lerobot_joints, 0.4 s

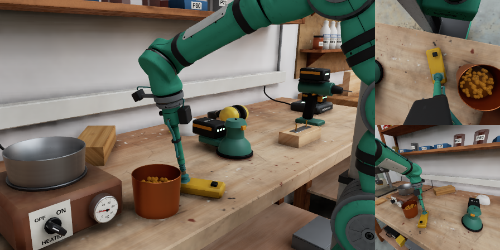R joints 79 -4 23 97 -35 82 149, 87 -424 921, -19 5 -98, 90 40 -16, 0. Torso joints 431. Camera 648 138 1276, -69 -68 -25, -70 71 1
{"j1.pos": 78.9, "j2.pos": -3.9, "j3.pos": 22.9, "j4.pos": 97.3, "j5.pos": -34.6, "j6.pos": 82.0, "j7.pos": 148.7, "grip.pos": 0, "t1.pos": 430.9}

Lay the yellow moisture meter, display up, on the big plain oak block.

{"j1.pos": 78.6, "j2.pos": 0.2, "j3.pos": 18.9, "j4.pos": 90.9, "j5.pos": -37.9, "j6.pos": 89.6, "j7.pos": 142.9, "grip.pos": 0, "t1.pos": 430.9}
